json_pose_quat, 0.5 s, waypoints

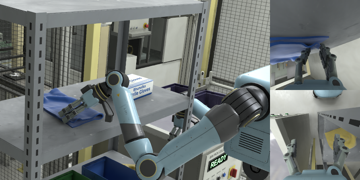R 515 -241 1100, 0 0 -100, 0 100 0, 104. L 567 463 1395, 60 46 -66, -40 88 25, 31. Camera -530 1491 2004, 58 -75 -31, -77 -64 10
{"right": {"position": [0.515, -0.241, 1.100], "rotation": [0.000, 0.000, -1.000, 0.000], "gripper": 0.104}, "left": {"position": [0.567, 0.463, 1.395], "rotation": [0.363, -0.140, 0.900, 0.197], "gripper": 0.031}}

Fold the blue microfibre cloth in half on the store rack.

{"left": {"position": [0.570, 0.457, 1.393], "rotation": [0.352, -0.123, 0.898, 0.232], "gripper": 0.024}}
